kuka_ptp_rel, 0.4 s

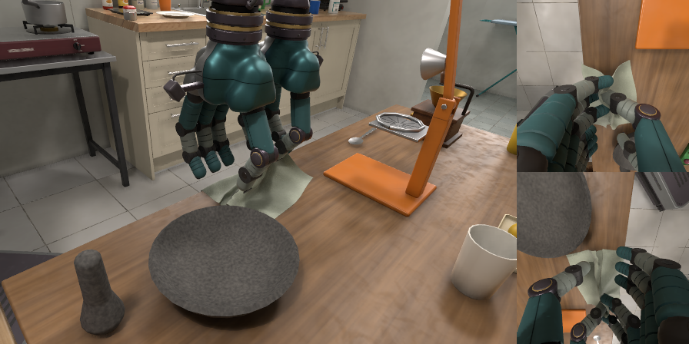R joints 1 67 20 66 -43 60 -102, 832 -26 80, -1 3 -100, -73 69 3, 56, tips 0 -44 232, 37 41 234, 0 41 235, -37 41 234. L joints -15 80 -31 37 11 68 139, 924 84 74, -1 1 -100, 70 -71 -1, 0, tips 0 12 230, 37 9 228, 0 -15 236, -37 4 228. Torso joints 80. Camera 863 -561 399, 4 86 -52, 100 -1 7

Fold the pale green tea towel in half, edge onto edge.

R: PTP_REL {A1 0.19, A2 4.11, A3 -0.47, A4 -4.99, A5 0.17, A6 0.37, A7 -1.61}
R: GRIP(38.9)
R: SET_thumb({thumb_x 0.0, thumb_y 3.6, thumb_z -0.2})
R: SET_index({index_x 0.0, index_y -2.7, index_z -0.5})
R: SET_middle({middle_x 0.0, middle_y -3.3, middle_z 0.0})
R: SET_ring({ring_x 0.0, ring_y -2.7, ring_z -0.5})
L: PTP_REL {A1 -0.11, A2 -0.18, A3 -0.01, A4 0.37, A5 0.00, A6 -0.19, A7 -0.03}
